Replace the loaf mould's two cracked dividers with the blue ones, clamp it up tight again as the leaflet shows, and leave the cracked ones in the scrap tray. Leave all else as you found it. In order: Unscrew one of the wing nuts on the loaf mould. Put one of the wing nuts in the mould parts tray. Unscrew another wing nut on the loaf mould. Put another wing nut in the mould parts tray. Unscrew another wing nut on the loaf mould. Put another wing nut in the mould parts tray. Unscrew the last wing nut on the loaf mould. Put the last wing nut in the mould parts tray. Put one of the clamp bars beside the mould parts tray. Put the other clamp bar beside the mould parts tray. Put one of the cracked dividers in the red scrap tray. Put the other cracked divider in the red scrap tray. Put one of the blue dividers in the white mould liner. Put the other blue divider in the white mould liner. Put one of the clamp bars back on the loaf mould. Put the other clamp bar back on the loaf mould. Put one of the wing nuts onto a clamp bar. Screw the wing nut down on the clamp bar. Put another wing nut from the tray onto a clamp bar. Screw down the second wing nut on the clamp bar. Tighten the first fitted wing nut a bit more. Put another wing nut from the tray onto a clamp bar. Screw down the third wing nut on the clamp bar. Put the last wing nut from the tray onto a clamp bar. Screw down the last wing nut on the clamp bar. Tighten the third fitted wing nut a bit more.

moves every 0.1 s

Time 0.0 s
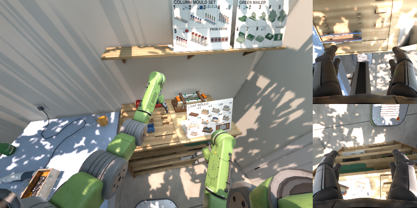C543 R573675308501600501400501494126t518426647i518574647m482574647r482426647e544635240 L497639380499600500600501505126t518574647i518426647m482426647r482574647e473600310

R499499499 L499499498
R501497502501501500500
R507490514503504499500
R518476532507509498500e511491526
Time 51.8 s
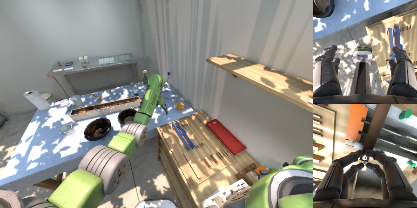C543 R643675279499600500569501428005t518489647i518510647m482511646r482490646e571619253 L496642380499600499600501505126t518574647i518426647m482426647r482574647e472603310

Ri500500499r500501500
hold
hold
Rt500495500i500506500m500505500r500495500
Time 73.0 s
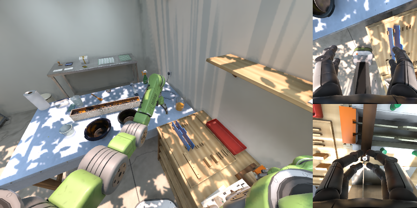C543 R643675279499600500557501418007t518489647i518512647m482510646r482488647e571619253 L496642380499600499600501505126t518574647i518426647m482426647r482574647e472603310

R499498498500475500500i500495498
R499498498500490500500r500507497
Ri500496498
hold
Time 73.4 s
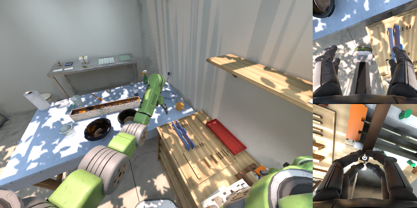C543 R643675279499600500569501428004t518489647i518509646m482510646r482491646e571618252 L496642380499600499600501505126t518574647i518426647m482426647r482574647e472603310

Rt500502500i500499499m500499500r500503499
Rt500505500i500501501m500496501r500500501
Rt500505500i500502501m500496500r500499501
Rt500501500m500495500
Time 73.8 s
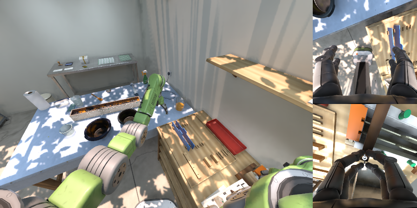C543 R643675279499600500569501428002t518492647i518510646m482508647r482490647e571618252 L496642380499600499600501505126t518574647i518426647m482426647r482574647e473603310

Rt500503498i500498499m500497498r500504498
Rt500507496i500492497m500492496r500509496
Rt500510495i500487495m500488494r500513494
R499498499m500488494
R499497499t500509496
Rt500506497i500494497m500493496r500507497
Rt500507497i500493497m500492496r500509497
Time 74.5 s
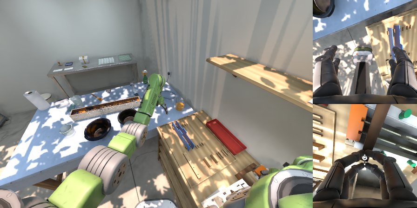C543 R643675279499600500569501428000t519493646i518508646m482506646r482492646e571618252 L496642380499600499600501505126t518574647i518426647m482426647r482574647e472603310

Rt500508496i500491496m500490495r500510496
Rt500509496i500489495m500489495r500511495
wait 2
Rt500505498i500494497m500493497r500507497
Rt500501500i500499500m500499500r500501500
Rt500499500i500501500m500501500r500499500
Rt500499500i500501500m500502500r500499500
R499498499t500498499i500502499m500502499r500498499
Rt500498500i500503500m500503500r500498500
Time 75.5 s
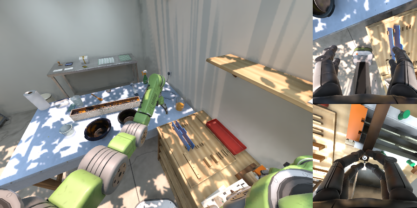C543 R643674279499600500569501428002t519491647i518509646m482508646r482490647e571618253 L496642380499600499600501505126t518574647i518426647m482426647r482574647e472603310

Rt500492500i500508500m500508500r500493500
Rt500487500i500513501m500513500r500487500
Rt500483500i500517501m500517500r500483500
Rt500482500i500519501m500519501r500481501
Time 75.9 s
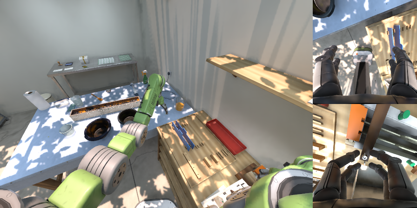C543 R643674279499600500569501428027t519478647i518521646m482520646r482479646e571618253 L496642380499600499600501505126t518574647i518426647m482426647r482574647e472603310

Rt500482500i500520500m500520500r500481500
Rt500482500i500520500m500520500r500480500
Rt500482500i500520500m500520500r500480500
Rt500482500i500520500m500519500r500480500
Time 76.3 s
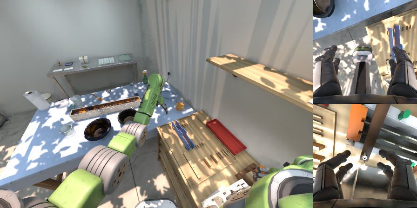C543 R643674279499600500569501428073t519456647i518545647m482543647r482456647e571618253 L496642380499600499600501505126t518574647i518426647m482426647r482574647e472603310

Rt500482500i500519500m500519500r500481500
Rt500482500i500519500m500519500r500482500
Rt500481499i500517499m500519499r500482499
Rt500489500
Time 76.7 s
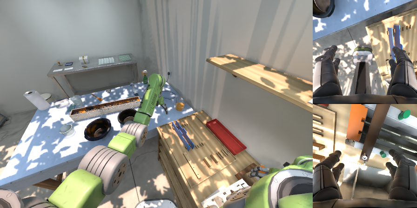C543 R643674279499600500569501428121t519432647i518569647m482567647r482432647e571618253 L496642380499600499600501505126t518574647i518426647m482426647r482574647e472603310

Rt500493500m500507500
Rt500498500
hold
hold
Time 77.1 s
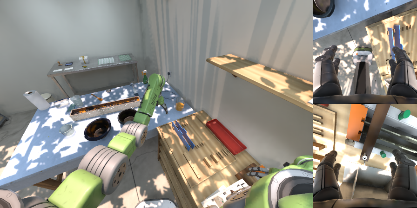C543 R643674279499600500569501428126t519426647i518574646m482575647r482426646e571618253 L496642380499600499600501505126t518574647i518426647m482426647r482574647e472603310

R499497499
R499491499
R497487499t500501500
R494489501
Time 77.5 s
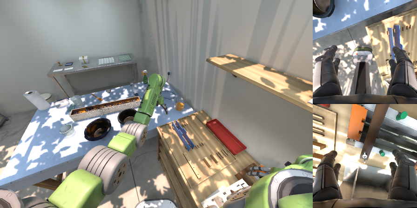C543 R643671279499600500569501428126t519426647i518574646m482574647r482426646e570617252 L496642380499600499600501505126t518574647i518426647m482426647r482574647e472603310

R487494505
R479496510
R473497513e483508499
R473498513
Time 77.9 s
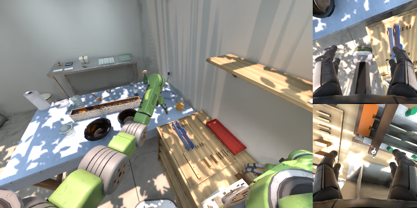C543 R635669283500600500569500428126t519426647i518574646m482574647r482426646e565617252 L496641380499600499600501505126t518574647i518426647m482426647r482574647e472602311

R479499510
R489499504
hold
hold
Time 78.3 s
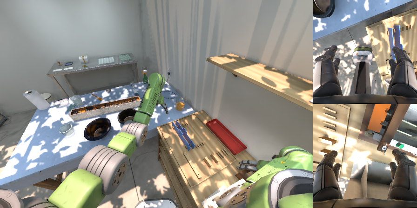C543 R630669286499600500569500428126t519426647i518574646m482574647r482426646e562618252 L497641380499600499600501505126t518574647i518426647m482426647r482574647e473602311

R500499499
hold
Rt500495498m500504498r500498499
Rt500491495m500506497r500494497
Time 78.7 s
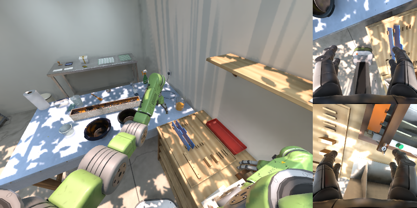C543 R630669286499600500569501428126t519426646i518574646m482575647r482426646e562618252 L496641380499600499600501505126t518574647i518426647m482426647r482574647e472602311

Rm500506497
Rt500492495m500506497r500494497
Rt500493496m500506497r500494497
Rt500495497m500506497r500494497
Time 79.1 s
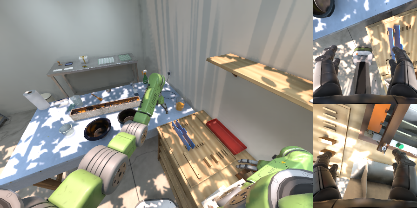C543 R630669286499600500569501428126t519416641i518574646m482581644r482420643e562618252 L497641380499600499600501505126t518574647i518426647m482426647r482574647e473602311

Rt500497498m500506497r500494497
Rt500497498m500506497r500494497
Rt500496498m500506497r500494497
Rt500495497m500505496r500495497
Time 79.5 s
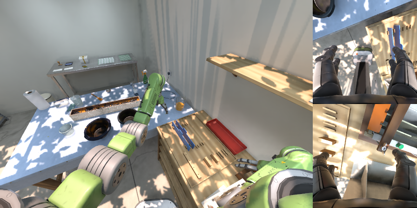C543 R630669286499600500569501428126t519410637i518574646m482590639r482412639e562618252 L497641380499600499600501505126t518574647i518426647m482426647r482574647e473602311

Rt500495497m500503498r500495497
Rr500496497
Rm500504497r500497498
Rt500497498r500498499
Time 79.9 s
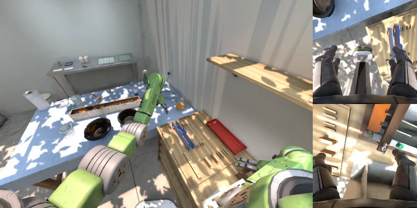C543 R630669286499600500569501428126t519405634i518574646m482594636r482406636e562618252 L497641380499600499600501505126t518574647i518426647m482426647r482574647e473602311

Rt500496496m500505496r500495496
Rt500497497m500505496r500495496
Rm500505496r500495496
Rm500505495
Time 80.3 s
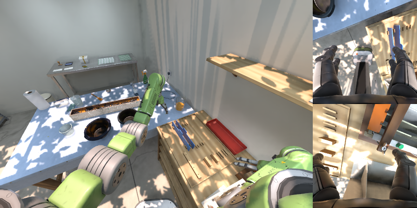C543 R630669286499600500569501428126t519402631i518574646m482599632r482401632e562618252 L497641380499600499600501505126t518574647i518426647m482426647r482574647e473602311

Rm500505496
Rm500503497r500498498
Rr500498498
Rm500501500
Rr500499500
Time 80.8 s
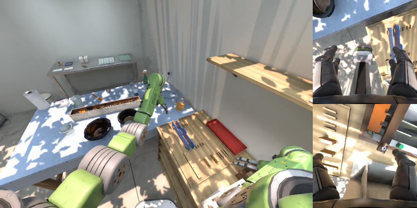C543 R630669286499600500569501428126t519402631i518574646m482603628r482399630e562618252 L497641380499600499600501505126t518574647i518426647m482426647r482574647e473602311

Rm500500501r500500501
Rm500501500r500499500
Rr500498499
R499502499m500501499e501506501 Le501503502
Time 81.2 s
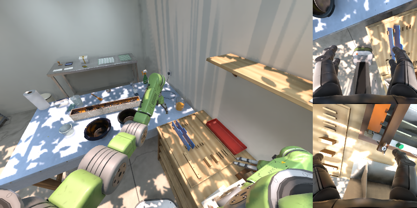C543 R630669286499600500569501428126t519402631i518574646m482603629r482397629e562618252 L497641380499600499600501505126t518574647i518426647m482426647r482574647e473602311

R499504499m500502498r500498498
R499505499m500502498r500499499
R499506500
R499511500m500502498
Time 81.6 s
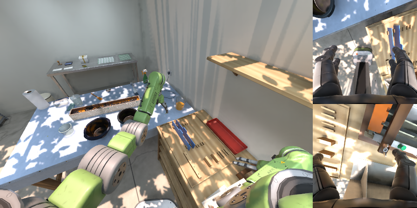C543 R630670286499600500569501428126t519402631i518574646m482604628r482396628e562619252 L497639380499600499600501505126t518574647i518426647m482426647r482574647e473601311

R499510500
R499508499
Rm500502498
R499501499
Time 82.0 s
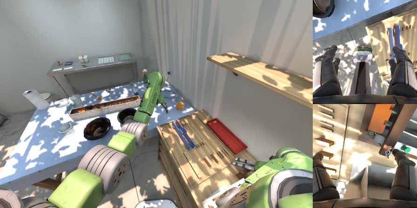C543 R630673286499600500569501428126t519402631i518574646m482605627r482396628e562620252 L497639380499600499600501505126t518574647i518426647m482426647r482574647e473601311

Rm500502498
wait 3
R499498499
R499497499
hold
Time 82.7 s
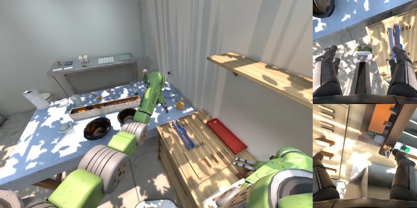C543 R630673286499600500569501428126t519402631i518574646m482607625r482396628e562620252 L497639380499600499600501505126t518574647i518426647m482426647r482574647e473601311

hold
R501499503
R503499507
R502499509
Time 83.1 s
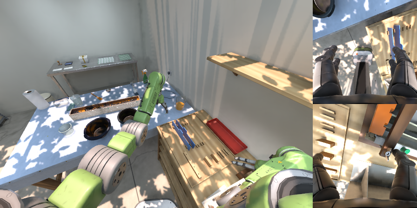C543 R631672288499600500569501428126t519402631i518574646m482607625r482396628e563620253 L497639380499600499600501505126t518574647i518426647m482426647r482574647e473601311

R499499509
R497499509
R494499508i500499501
R492499507i500498501
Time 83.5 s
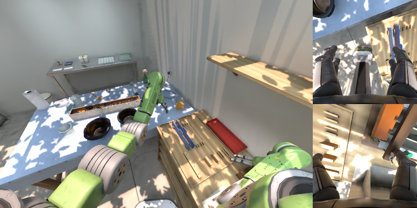C543 R630673292499600500569501428126t519402631i518578645m482607625r482396628e564620254 L496639380499600499600501505126t518574647i518426647m482426647r482574647e472601311

R490498505i500498501
R489498503i500496502
R488499500
R488499497
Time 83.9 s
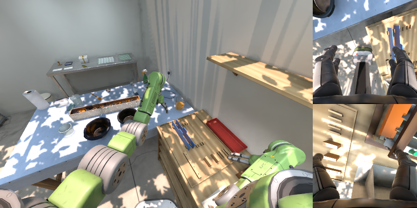C543 R627672293499600500569501428126t519402631i518580644m482607625r482396628e561620253 L496639380499600499600501505126t518574647i518426647m482426647r482574647e472601311

R489499494
R491499491
R494499490
R497500489
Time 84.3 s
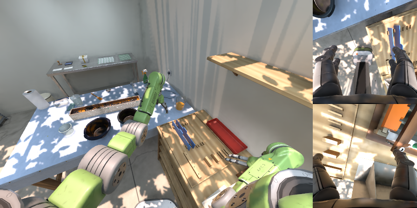C543 R623672291499600500569501428126t519402631i518575646m482607625r482396628e558621251 L497639380499600499600501505126t518574647i518426647m482426647r482574647e473601311

R499500489
R501499489
R503499490
R506499491
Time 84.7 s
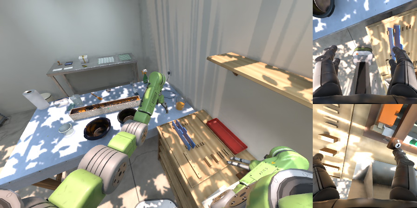C543 R624672287499600500569501428126t519402631i518575646m482607625r482396628e557621250 L497639380499600499600501505126t518574647i518426647m482426647r482574647e473601311

R508499493
R509499495
R509499498
R508499501
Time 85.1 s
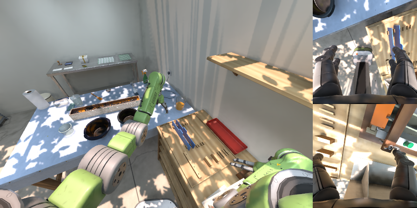C543 R628672285499600500569501428126t519402631i518575646m482607625r482396628e560620251 L497639380499600499600501505126t518574647i518426647m482426647r482574647e473601311

R508498503
R504499502
hold
R499499499
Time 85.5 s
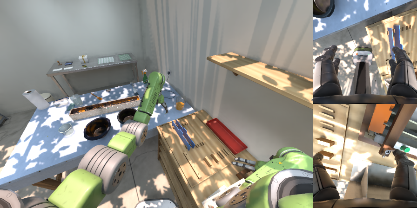C543 R630672286499600500569501428126t519402631i518575646m482607625r482396628e562620252 L496639380499600499600501505126t518574647i518426647m482426647r482574647e473601311

hold
hold
R499497499
R499494499
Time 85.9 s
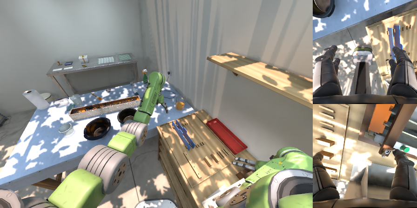C543 R630672286499600500569501428126t519402631i518575646m482607625r482396628e562620252 L497639380499600499600501505126t518574647i518426647m482426647r482574647e473601311

R499491498
R498489497
R498490497
R498492498
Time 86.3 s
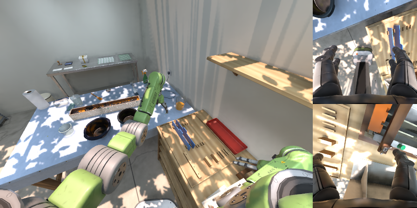C543 R630669286499600500569501428126t519402631i518575646m482607625r482396628e562618252 L496639380499600499600501505126t518574647i518426647m482426647r482574647e473601311

hold
hold
hold
R502499497500504500500t500529515i500494500m500462521r500535518
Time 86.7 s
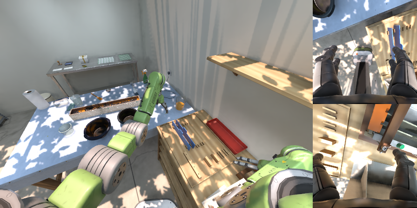C543 R630667286499600500569501428126t519402631i518575646m482607625r482396628e562618252 L497639380499600499600501505126t518574647i518426647m482426647r482574647e473601311

R506499495500508500500t500536515i500488500m500456521r500541518
R510499493500513500500t500531512i500488500m500461516r500536514
R513499492500516500500i500489500m500480504r500521504
R513499492500518500500t500505501i500489500m500486501r500515501
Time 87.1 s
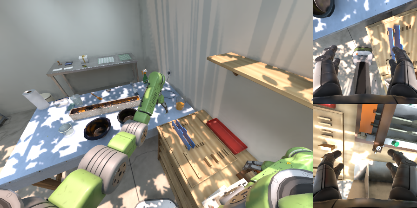C543 R634667284499600500556501417109t519437646i518561647m482564646r482437646e565618252 L497639380499600499600501505126t518574647i518426647m482426647r482574647e473601311

R512499492500518499500t500503500i500488500m500486501r500514501
R510499492500518499500i500489500m500487500r500513500
R509498493500519499500t500503500i500489500m500488500r500512500
R508499494500519500500t500506500i500488500m500488500r500512500
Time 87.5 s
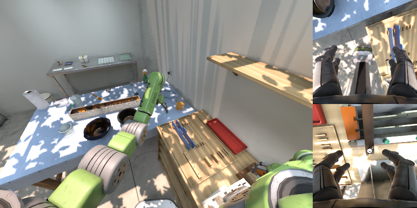C543 R639667281499600500531500405092t519440647i518548647m482548646r482453646e569619253 L496639380499600499600501505126t518574647i518426647m482426647r482574647e473601311

R507499495500518500500t500510500i500488500m500488500r500512500
R506499495500518500500t500512500i500488500m500488500r500512500
R505499495500519499500t500512500i500488500m500488500r500512500
R504499496500519499500t500511500i500488500m500488500r500512500
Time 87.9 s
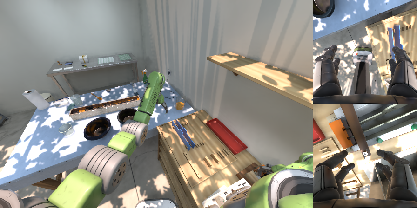C543 R642667279499600500505500400065t519453647i518534647m482534647r482467647e571620253 L496639380499600499600501505126t518574647i518426647m482426647r482574647e473601311

R502500497500518500500t500510500i500488500m500488500r500512500
R500502498500515500500t500511500i500494500m500494500r500505500
R500505499500511500500t500512500i500494500m500495500r500505500
R499509499500506500500t500512500m500496500
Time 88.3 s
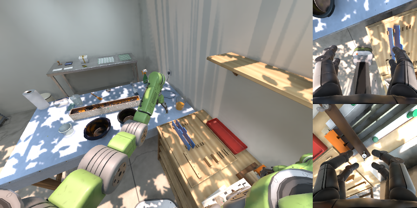C543 R643668279499600500484500401043t519465647i518524647m482525647r482476647e572621253 L496639380499600499600501505126t518574647i518426647m482426647r482574647e473601311

R499511499t500512500
R499507499t500503499i500493498m500493498r500507498
R499502499t500502500i500499500m500499500r500501500
Rt500502500i500498500m500499500r500501500
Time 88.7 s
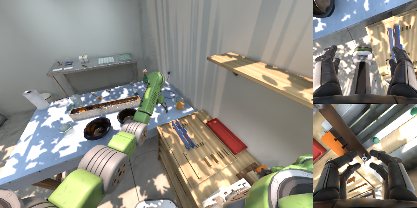C543 R643672279499600500481500402027t519475646i518518646m482519646r482481646e572623253 L496639380499600499600501505126t518574647i518426647m482426647r482574647e473601311

Rt500507499i500495499m500495499r500504499
Rt500504500i500499500m500499500r500501500
Rt500505500i500496500m500496500r500504500
R499499500t500504501i500497501
